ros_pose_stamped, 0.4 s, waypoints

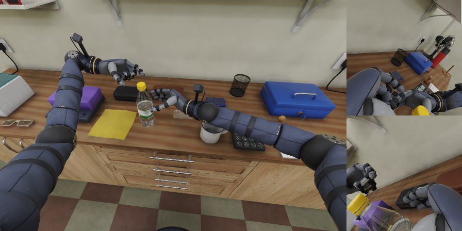R 576 135 976, -17 97 -17, 98 18 0, 92, tips 15 -7 124, 21 99 125, 4 101 125, -12 101 122, -28 101 104. L 599 213 1060, -54 -78 -31, -82 57 0, 51, tips 15 -1 124, 15 -91 125, 6 -44 75, -10 -40 66, -22 -39 60. Camera 130 9 1368, 69 7 -72, 11 -99 0
right_pose: {position: {x: 0.5764, y: 0.1353, z: 0.9765}, orientation: {x: -0.491, y: -0.587, z: -0.412, w: 0.494}}
right_gripper: {position: 0.0921}
right_thumb: {thumb_x: 0.0152, thumb_y: -0.0070, thumb_z: 0.1242}
right_index: {index_x: 0.0210, index_y: 0.0993, index_z: 0.1254}
right_middle: {middle_x: 0.0040, middle_y: 0.1009, middle_z: 0.1253}
right_ring: {ring_x: -0.0124, ring_y: 0.1010, ring_z: 0.1216}
right_little: {little_x: -0.0282, little_y: 0.1012, little_z: 0.1041}
left_pose: {position: {x: 0.5991, y: 0.2127, z: 1.0602}, orientation: {x: 0.377, y: -0.715, z: 0.274, w: 0.521}}
left_gripper: {position: 0.0511}
left_thumb: {thumb_x: 0.0153, thumb_y: -0.0012, thumb_z: 0.1244}
left_index: {index_x: 0.0151, index_y: -0.0906, index_z: 0.1253}
left_middle: {middle_x: 0.0061, middle_y: -0.0439, middle_z: 0.0748}
left_ring: {ring_x: -0.0100, ring_y: -0.0398, ring_z: 0.0661}
left_little: {little_x: -0.0215, little_y: -0.0387, little_z: 0.0597}

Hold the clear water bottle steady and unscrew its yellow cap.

right_pose: {position: {x: 0.5692, y: 0.1952, z: 0.9492}, orientation: {x: -0.492, y: -0.587, z: -0.413, w: 0.493}}
right_gripper: {position: 0.0800}
right_thumb: {thumb_x: 0.0152, thumb_y: 0.0005, thumb_z: 0.1247}
right_index: {index_x: 0.0210, index_y: 0.0927, index_z: 0.1254}
right_middle: {middle_x: 0.0041, middle_y: 0.0961, middle_z: 0.1256}
right_ring: {ring_x: -0.0124, ring_y: 0.0950, ring_z: 0.1217}
right_little: {little_x: -0.0276, little_y: 0.0953, little_z: 0.1071}
left_pose: {position: {x: 0.5915, y: 0.1942, z: 1.0521}, orientation: {x: 0.317, y: -0.743, z: 0.231, w: 0.542}}
left_gripper: {position: 0.0254}
left_thumb: {thumb_x: 0.0152, thumb_y: -0.0164, thumb_z: 0.1243}
left_index: {index_x: 0.0156, index_y: -0.0750, index_z: 0.1252}
left_middle: {middle_x: 0.0061, middle_y: -0.0439, middle_z: 0.0737}
left_ring: {ring_x: -0.0100, ring_y: -0.0399, ring_z: 0.0661}
left_little: {little_x: -0.0213, little_y: -0.0387, little_z: 0.0595}
